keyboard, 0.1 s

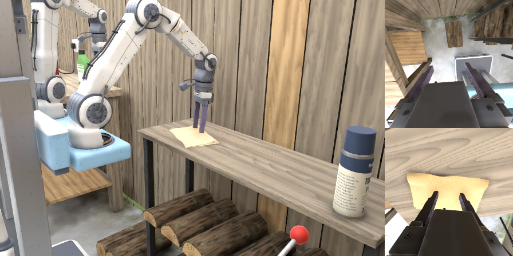R 27 386 1227, -10 99 -4, 36 0 -93, 54. L -409 237 1560, 0 100 0, 64 0 -77, 80. Camera 421, 0 30 95, 100 -1 0

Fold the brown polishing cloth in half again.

R> d3 r4 w1 k1 j2 z9
